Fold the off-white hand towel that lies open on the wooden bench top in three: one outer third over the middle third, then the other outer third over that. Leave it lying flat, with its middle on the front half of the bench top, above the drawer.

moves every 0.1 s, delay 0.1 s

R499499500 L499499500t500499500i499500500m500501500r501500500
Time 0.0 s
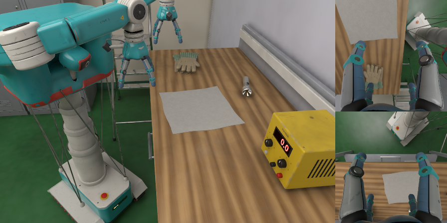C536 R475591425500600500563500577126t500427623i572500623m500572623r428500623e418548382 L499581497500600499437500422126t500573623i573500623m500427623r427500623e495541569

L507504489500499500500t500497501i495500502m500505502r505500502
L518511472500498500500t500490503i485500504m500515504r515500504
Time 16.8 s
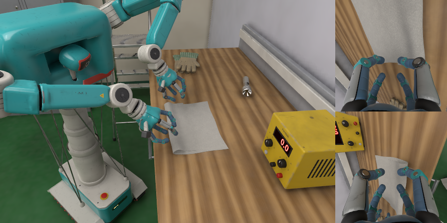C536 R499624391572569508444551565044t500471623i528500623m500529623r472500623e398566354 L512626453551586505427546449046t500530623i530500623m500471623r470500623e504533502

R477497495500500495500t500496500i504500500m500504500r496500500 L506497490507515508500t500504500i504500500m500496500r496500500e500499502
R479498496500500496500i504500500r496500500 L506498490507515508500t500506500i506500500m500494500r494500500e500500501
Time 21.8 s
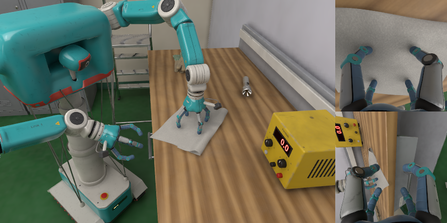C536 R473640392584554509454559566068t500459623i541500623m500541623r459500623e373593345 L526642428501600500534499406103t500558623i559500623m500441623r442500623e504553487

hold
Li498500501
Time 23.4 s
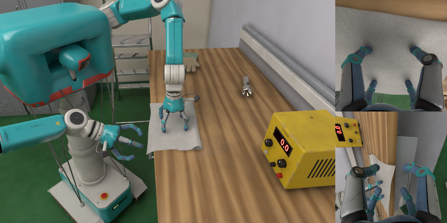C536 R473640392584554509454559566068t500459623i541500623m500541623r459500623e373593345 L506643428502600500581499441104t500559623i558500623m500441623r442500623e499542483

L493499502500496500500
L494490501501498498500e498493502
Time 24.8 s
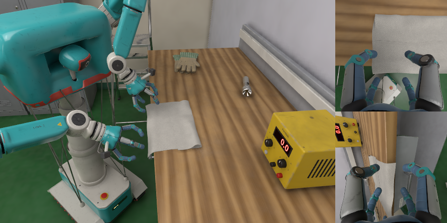C536 R474642392584554509454559566068t500459623i541500623m500541623r459500623e374594346 L480634452558581506565458437079t500545623i546500623m500453623r454500623e473525468

L495502505501500497500t500499500i499500500m500501500r501500500e521519502
Lt500494499i494500499m500506499r506500499e532521510
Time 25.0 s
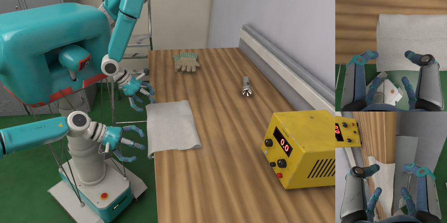C536 R475642392584554509454559566068t500459623i541500623m500541623r459500623e374594346 L478635453560580506564457436078t500546623i544500623m500455623r456500623e477529468

L500499500500500500500t500497500i499500500m500502500r501500500e532522512
Lt500496500i494500499m500507499r507500499e529523512
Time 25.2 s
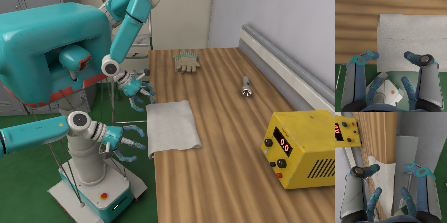C536 R475642392583554509454559566068t500459623i541500623m500541623r459500623e374594346 L478635453560580506564457436072t500542623i541500623m500457623r458500623e484534471

R500500500 L497502502500500498500t500499500i498500500m500502500r502500500e520525505
R503503501 L492510506501500492500t500495500i492500499m500507499r508500499e495526484
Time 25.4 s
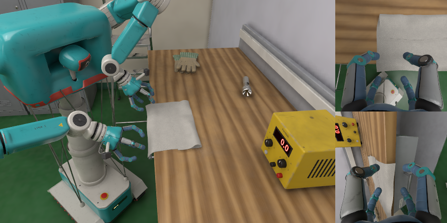C536 R475642392584554509454559566068t500459623i541500623m500541623r459500623e374594346 L478635453560580506564457436069t500542623i540500623m500459623r460500623e487537472

R505506502 L487516507502501487500t500500501i502500500m500499500r498500500e477528469
R505507501 L487518504502501485500t500501500e471529467
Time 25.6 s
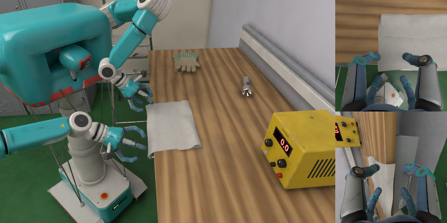C536 R476644392583554509454559566068t500459623i541500623m500541623r459500623e375595347 L476638454566575507560453436064t500539623i537500623m500462623r463500622e487542469

R506507501 L491519502501500484500r496500501e471535471
R507508502 L494520501501500484500e477542478
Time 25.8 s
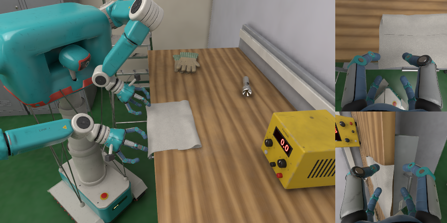C536 R477645392584554509454559566068t500459623i541500623m500541623r459500623e376596347 L474642455574567508554447435067t500541623i540500623m500460623r460500623e481549462

R506506502 L495516500501500487500e485539487
L498507500501500493500
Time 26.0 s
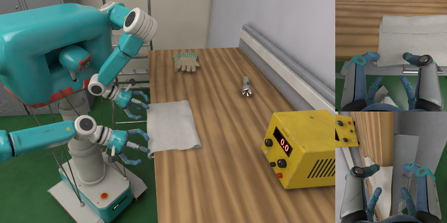C536 R479648393583554509454559566068t500459623i541500623m500541623r459500623e378598349 L473647455583556509547441434068t500541623i541500623m500459623r459500623e475562456

R500499501 L499501501
hold
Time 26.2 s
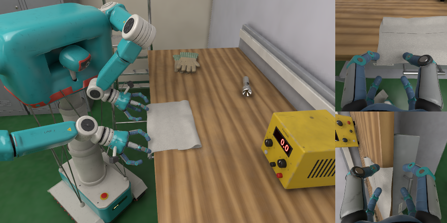C536 R479648393583554509454559566068t500459623i541500623m500541623r459500623e378598349 L473647455584554509546440434069t500541623i541500623m500459623r459500623e474563455

hold
R510498502 L510499502
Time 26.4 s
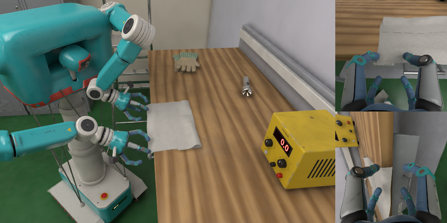C536 R479648393583554509454559566068t500459623i541500623m500541623r459500623e378598349 L473648455584554509546441434069t500541623i541500623m500459623r459500623e474563455

R519498504 L519499503
R519499504 L519499504
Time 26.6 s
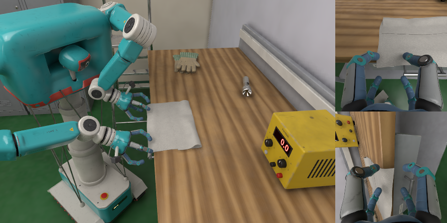C536 R482648393584554509454559566068t500459623i541500623m500541623r459500623e379598350 L476648455584554509546441434069t500541623i541500623m500459623r459500623e475562456

R514499502 L514499503
R506498501
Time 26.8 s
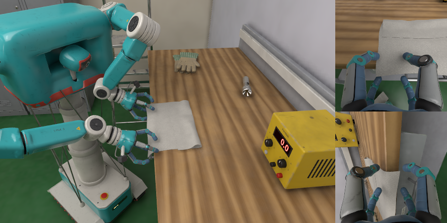C536 R487648394583554509454559566068t500459623i541500623m500541623r459500623e384598352 L480648456584554509546441434069t500541623i541500623m500459623r459500623e479561458

L501498501
R500498501
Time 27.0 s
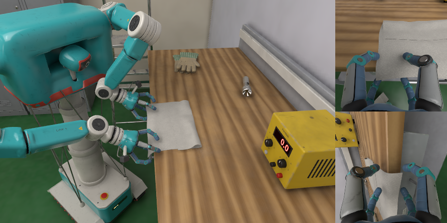C536 R487648394583554509454559566068t500459623i541500623m500541623r459500623e385597352 L481648456584554509546441434069t500541623i541500623m500459623r459500623e479561458

Rt500501500i499500500m500499500r501500500 Lt500498500i496500500m500504500r504500499
Lt500494499i491500499m500509499r510500498
